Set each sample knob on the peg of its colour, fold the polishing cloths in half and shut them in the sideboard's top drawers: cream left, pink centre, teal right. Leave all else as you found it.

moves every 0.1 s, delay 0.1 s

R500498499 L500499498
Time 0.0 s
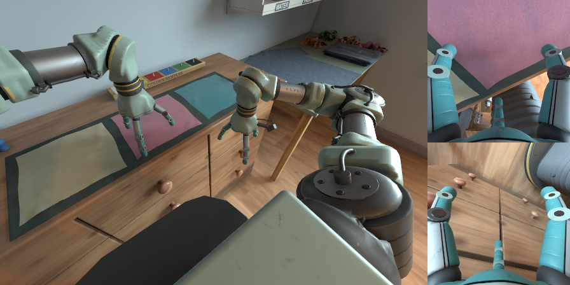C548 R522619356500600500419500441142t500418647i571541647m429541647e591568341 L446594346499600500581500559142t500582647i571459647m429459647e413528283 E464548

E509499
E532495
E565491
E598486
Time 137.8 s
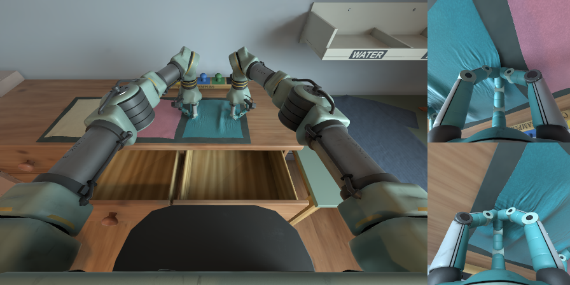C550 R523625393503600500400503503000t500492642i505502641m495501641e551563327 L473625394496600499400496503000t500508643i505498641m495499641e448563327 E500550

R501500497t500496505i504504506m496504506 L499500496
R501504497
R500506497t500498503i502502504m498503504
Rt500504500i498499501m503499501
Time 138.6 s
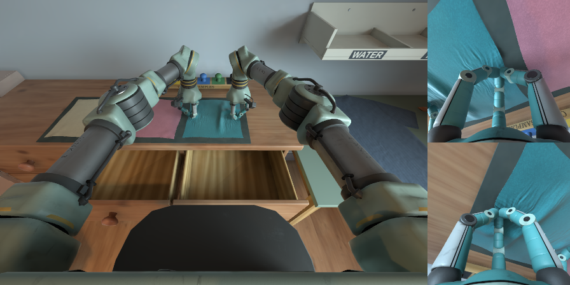C550 R523624393503600500400503503000t500492647i507504647m493504648e551563327 L473625394496600499400496503000t500509644i506498643m494498643e448563328 E500550

Rt500522486i473485478m528484478 Lt500496500i498500501m503500501
Rt500527481i468481470m533481470 Lt500495500i496502500m504502500
Rt500525482 Lt500495500i495502500m505502500
Rt500524483i469483472m531482472 Lt500505500i504497500m495497500
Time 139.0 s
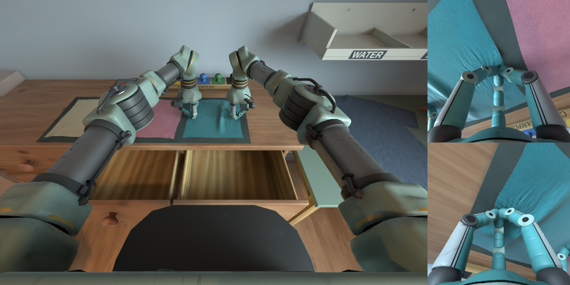C550 R523624393503600500400503503000t500494646i506503646m495503647e551563327 L472625394496600499400496503000t500509647i507496647m493496647e448563328 E500550

R500496497t500516489i478487482m522487482 L499497496t500506499i506497499m492496499
R501494497t500504497i493496494m507496494 L499495496t500501499i502499499m496498498
R501490497t500487501i511506500m489506500 L499491497t500507500i507496500m493496500
R503488497t500495500i504503500m495503500 L498488497t500505500i504497500m497498500
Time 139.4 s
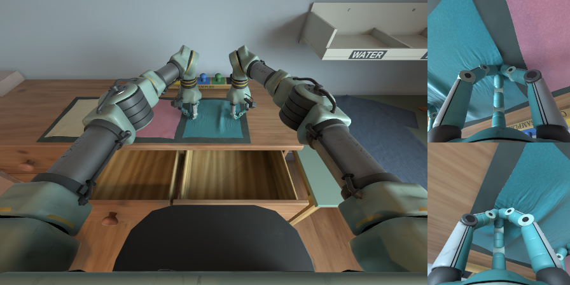C550 R523624393503600500400503503000t500493646i506503646m495503646e551562327 L472624394496600499400496503009t500513647i510494647m488494646e448562328 E500550

R504490497500500499500t500488501i510506501m489506501 L496489497500500501500t500513500i511494500m490494500
R507493497t500496501i505503501m495503501 L493492497t500503500i504498500m497498500
R508497497500500498500t500488500i511506500m489506500 L491496497500500502500t500509500i509495500m492495500
R510499498500500498500t500496500i504502500m496502500 L489498497t500503500i504498500m496498500
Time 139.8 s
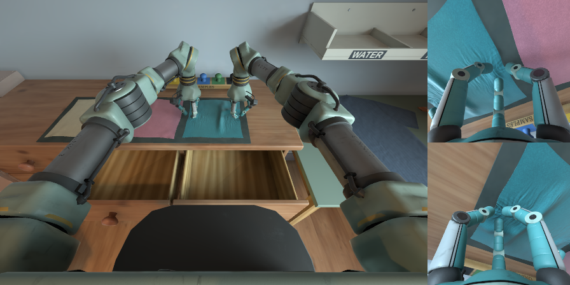C550 R524621393504600500400504503018t500482647i514508646m486508647e552561328 L472622394496600499400496503027t500522647i518490647m482490646e447561328 E500550

R510500498500500497500t500490500i509506500m490505500 L489499497500499502500t500512500i510494500m490494500
R510500498t500497500i504503500m496502500 L489499497500499502500t500503500i503498500m497498500
R509500497500499498500t500489500i510506500m490506500 L490499497500500502500t500510500i509495500m491495500
R509500497500499498500t500497500i504502500m497502500 L491499497500500502500t500503500i504498500m496498500
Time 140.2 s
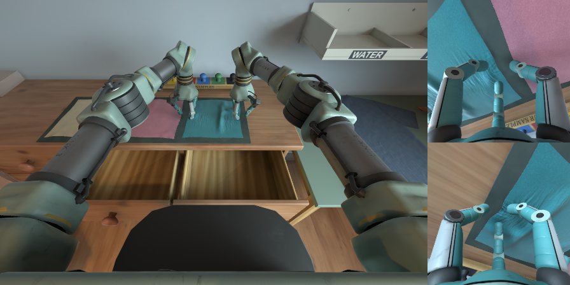C550 R527621393507600500400507503037t500473647i523513646m477513647e553560328 L468622395494600499400494503044t500531647i526485647m474485646e446560328 E500550

R507500497t500490500i509505500m491506500 L493499497t500511500i510494500m490494500
R505499497t500485500i514508500m486508500 L495499497t500516500i515491500m485491500
Rt500477500i520512500m480512500 Lt500522500i519489500m481489500
Rt500480500i518510500m482510500
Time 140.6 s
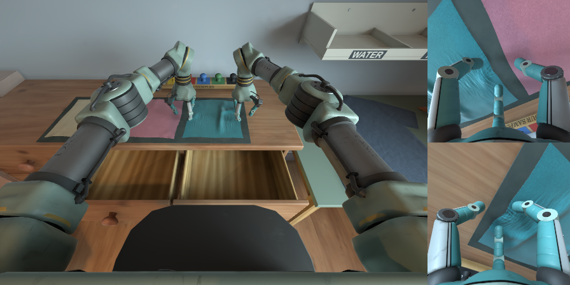C550 R529622393508600500400508502059t500462647i532519647m468519647e554561328 L466622395492600499400492503066t500542647i535480647m465480647e445560328 E500550

hold
hold
Lm498499500
hold
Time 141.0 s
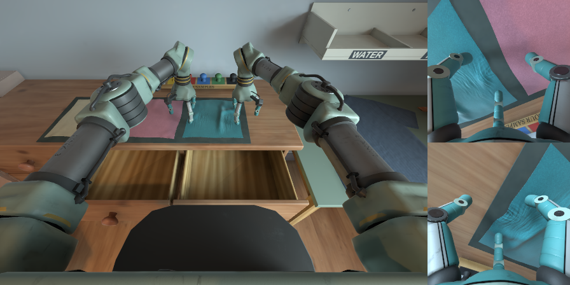C550 R530622393508600500400508502099t500442647i550529647m450529647e554561328 L465622395492600499400492503099t500558647i549472647m450471647e445560328 E500550

R501501497 L499501496
R501505497 L499505496
R501509497 L499509496
R500510497 L499510497
R500509497 L500510496
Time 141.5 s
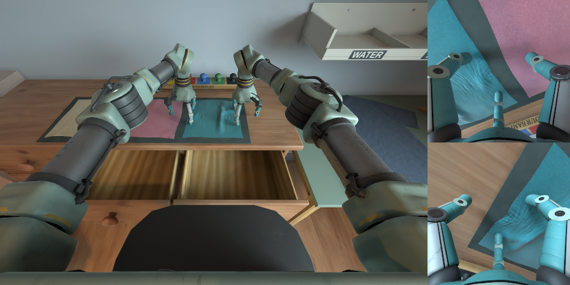C550 R530624393508600500400508502099t500442647i550529647m450529647e554561328 L465624395492600499400492503099t500558647i549471647m450471647e445561328 E500550

R500508497 L500508496
Ri500501500 L499508496500500501500
R500506498500500499500m500501500 L499506497i501499500
R500505498 L499505497i502499500
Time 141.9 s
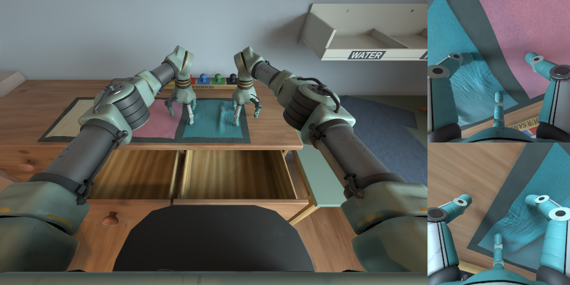C550 R530625394507600500400507502099t500442647i549528646m449528646e553562329 L465625396493600500400493502099t500558647i549472646m449472646e446562329 E500550

R500504498i501501501 L499504497i502498500
R501504498 Li502498501m501499501
R502504497i501502501 L498504497i503498501m501498501
R503504497 L497503497
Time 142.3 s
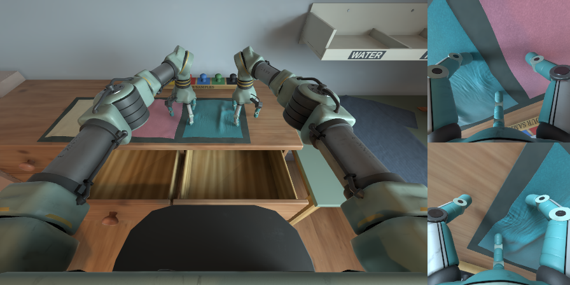C550 R530625394508600500400508502099t500442647i550528646m450528646e553562328 L465625396492600500400492503099t500558647i549472646m450471646e445562329 E500550

R503503497m500502501 L496503497
R504503497 L496503496
R504503497 L496503496
Rm500499500 L496503496m500501500
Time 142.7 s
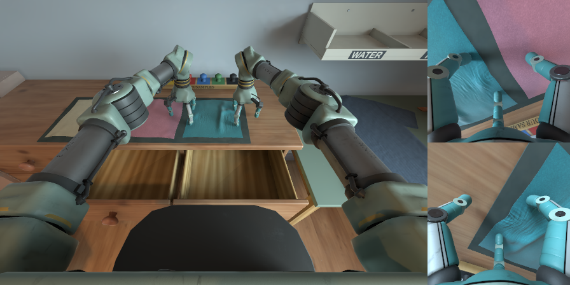C550 R530624394508600500400508502101t500442647i550531647m450531647e554562328 L465625396492600500400493502100t500558647i550470647m450469647e445562328 E500550

Lm500502500
Ri502498501 Li503501500
Ri502497501m500497500 Li503502500m500503500
Li504502500
Ri502496500m500497500 Li504503500m500504500
hold
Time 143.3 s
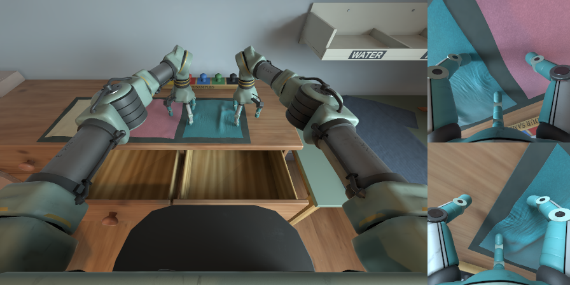C550 R531624393507600500400507502101t500442647i550531647m449530646e555562328 L464625395493600499400493503101t500558647i550469647m450469646e444562328 E500550

Ri502495500m500497500 Li504503500m500504500
Ri501497500m501498500 Li501503500m501503500
Rt500506499i493493500m508495500 Lt500494499i493506500m508506500
Rt500513499i484489499m517490499 L498503497t500497499i498503500m503503500
Rt500522498i472482496m528483496 Lt500492500i488508500m513508500
R502503498t500524496i468480493m532482493 Lt500501500i499502500m502501500
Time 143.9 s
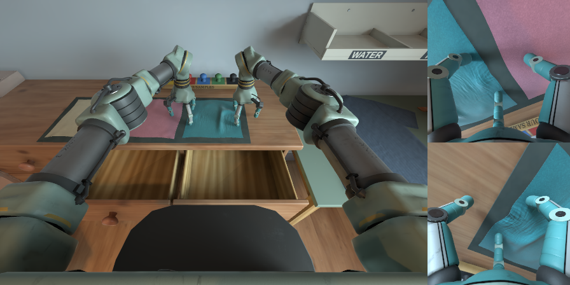C550 R530624393507600500400507502091t500448646i547528646m454527646e555562328 L465625395492600499400493503096t500554646i549470646m451471646e444562328 E500550

Rt500490501i510505501m489506501 Lt500494500i488508500m513508500
Rt500481502 Lt500503500i500501501m499499501
Ri525515504m474515504 Lt500503500m498499501
Ri520512501m481511501 Lm496498500
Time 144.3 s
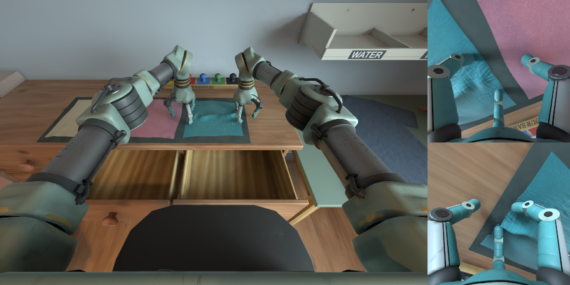C550 R531625394508600500400508502068t500451647i533519645m466520646e555562328 L464625395492600499400492503088t500550647i547473646m455474646e444562328 E500550

Ri518510500m485509500 L498504497i501500500m496498500
Ri517510500m484509499
Ri516509499m484508499 Li502501500
Rm485508499
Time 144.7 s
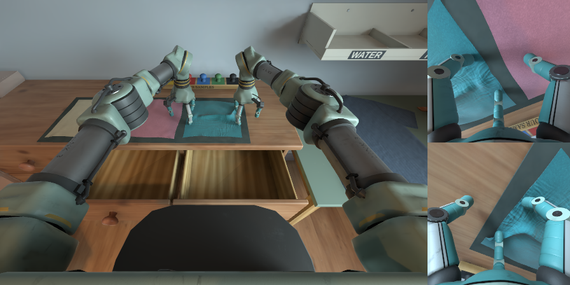C550 R531624394508600500400508502089t500445647i544526646m456526647e555562328 L464625396492600499400492502092t500555647i546472646m454473646e445562329 E500550

Ri513507499 L498503497i502500500m496499500
R498503497t500501500i502501500m500500501 Lt500499500i501501501m497499501
Rt500505500i492496501m506497501
Rt500515498i479488499m519489499 L499503497i501502501
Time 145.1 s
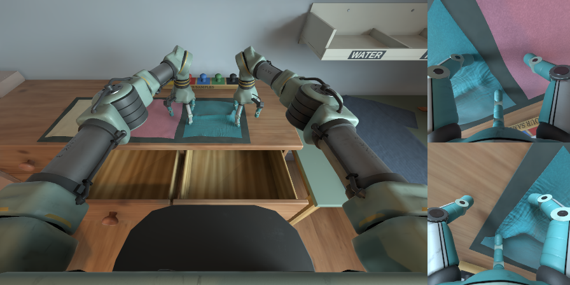C550 R531624394508600500400508502101t500445647i553530646m448529646e555562328 L464625395492600499400492502092t500555647i546472646m454473646e444562329 E500550

Rt500500499i494498501m505498500
Rt500507499i484492499m514493499 Lm496500500
Rt500492501i500502501m496504501
Rm495504501 Li502502500
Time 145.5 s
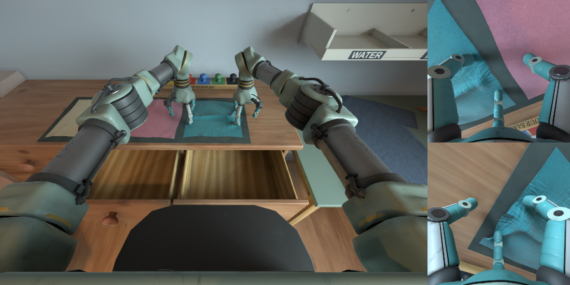C550 R531625394508600500400508502084t500452646i546525646m457523646e555562328 L465625395492600499400492502091t500554647i546472647m454473647e445562329 E500550

R501502498i502503501m493506501 Li502502500
Ri502503501m493505500 Li502502500
Rm492505500 Li502502500
Rt500501500i501501501m494504500 Li500502500m500499500
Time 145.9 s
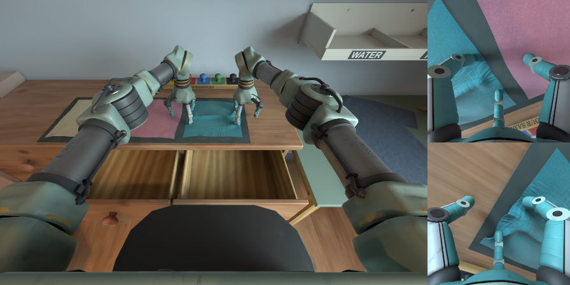C550 R531624394508600500400508502087t500447647i545526647m457525647e554562328 L465625395492600499400492502091t500554647i546473647m454474647e444562329 E500550

Lt500495500i493504500m507503500
R499503498m498501500 Lt500488500i485509499m515508499
Rt500507499i491495499m509495499 L499503497t500479497i474515495m526515495
Rt500516498i480488497m520488497 Lt500502500i500499500m500499500
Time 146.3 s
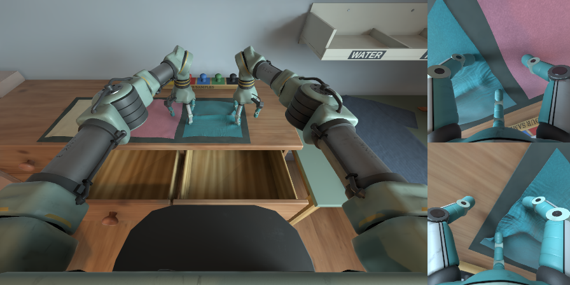C550 R531624394508600500400508502089t500447647i545526647m454527647e554562328 L465625395492600499400492503083t500549647i543475646m456475646e444562328 E500550

R499502498t500523496i470483492m530483493 Li510494501
Rt500495501i502502501m496502501 Li517490502m484490502
Ri514509503m485509503 Li516491501m485492501
Ri519511503 Li515492501m486493501
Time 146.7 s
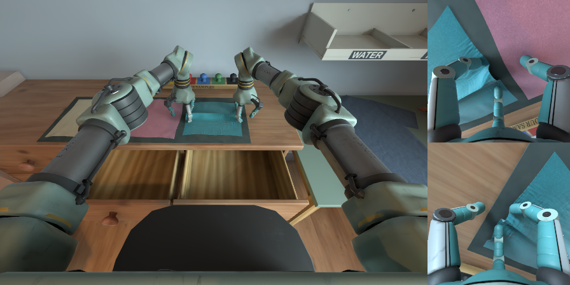C550 R531625393508600500400508502047t500464645i526515643m474515644e554563328 L465625395492600500400492502074t500549647i536478645m463478646e445562328 E500550

Ri515509501m486508501 Li513493501m488493501
Ri513508500m489506500
Ri512507500m490506500
R499503497m491505500
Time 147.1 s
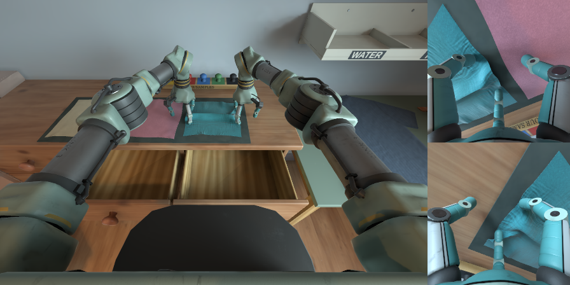C550 R531624394509600500400509502081t500450647i541524646m459524646e554562328 L464625395492600500400492502087t500550647i545474647m455474647e444562328 E500550

Ri509505501
Rt500501500i502501501m498501501 L501503497t500499500i501500500m500499500
Rm497501501 Lt500493499i492505499m508505499
Lt500483498i479512497m520512497
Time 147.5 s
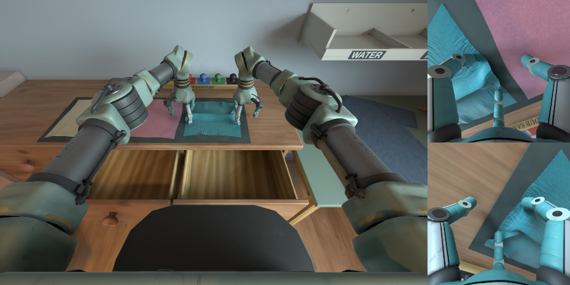C550 R531624394508600500400508502084t500450647i543525646m457525646e554562328 L464625396492600499400492502087t500550647i545474647m455474647e445562328 E500550

Rm498502500 Lt500475494i468518491m532518491
Ri500500501m500501500 Lt500501501i500499501m501499501
R499502497t500506499i492496500m507496499 L500501497t500514503i513492503m488492503
Rt500513498i483491498m516491498
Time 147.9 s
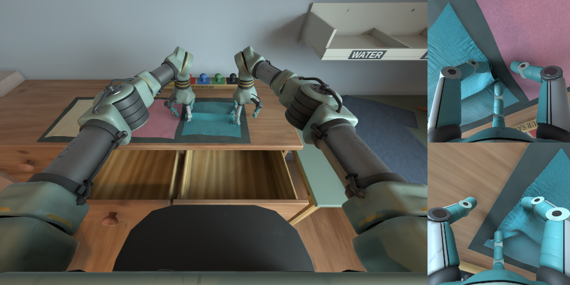C550 R530624394508600500400508502082t500451647i543524646m457524646e554562328 L464625395492600499400492502048t500536645i526485644m474485644e445563328 E500550

Rt500519496i475487494m524487494 L501501496t500507500i515491502m485491502
R501502499t500496501i501502501m496503501 Li513492501m486492501
Rt500489502i511507502 Li513492501m487492501
Rm485509503 Li512493501m488493501
